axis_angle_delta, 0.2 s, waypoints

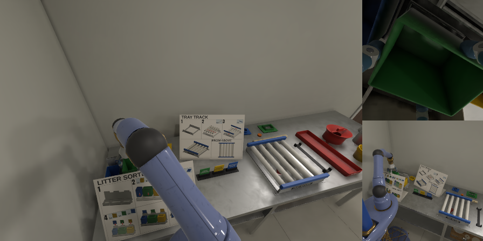R 551 265 168, 0 1 -100, 1 -100 -1, 98, tips 0 -56 147, 49 28 146, -51 28 147. Base. Camera 25 132 828, 77 -18 -61, -23 -97 0

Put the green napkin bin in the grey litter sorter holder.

position: 0.1 0.1 -0.8; gripper: 8.4; thumb: -0.1 0.9 0.0; index: -2.2 -0.7 -0.2; middle: 2.4 -0.8 -0.2
base: 0.0 0.0 0.0
